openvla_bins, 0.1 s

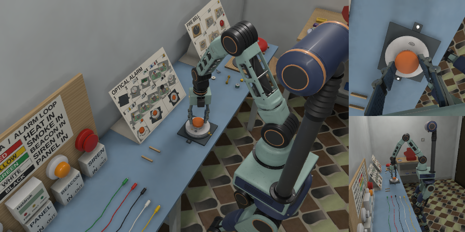R 115 16 1615, 0 70 72, 100 -6 5, 57. Base. Camera 2046, -1 -70 -71

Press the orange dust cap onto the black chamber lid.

128 129 129 128 128 128 89 128 128 128
